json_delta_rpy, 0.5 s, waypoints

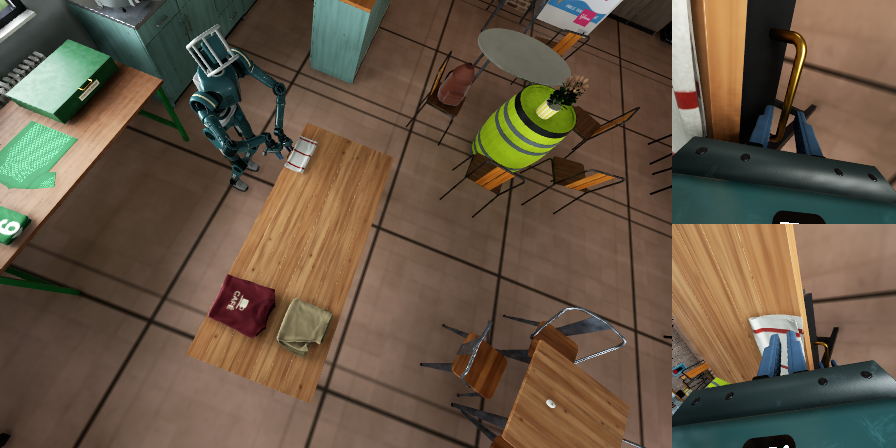R 514 -146 890, 50 0 -87, -87 0 -50, 10. L 507 58 708, 50 0 -87, -87 0 -50, 29. Base. Camera 1063 -1213 2724, 1 37 -93, 93 35 15

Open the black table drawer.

{"right": {"position": {"x": 0.0, "y": 0.1, "z": 0.0}}, "left": {"position": {"x": 0.4, "y": 0.0, "z": -0.5}, "rotation": {"roll": 0.2, "pitch": -0.2, "yaw": 0.0}, "grip": 0.19}, "base": {"forward": 0.1, "left": 0.0, "turn_left": 0.0}}
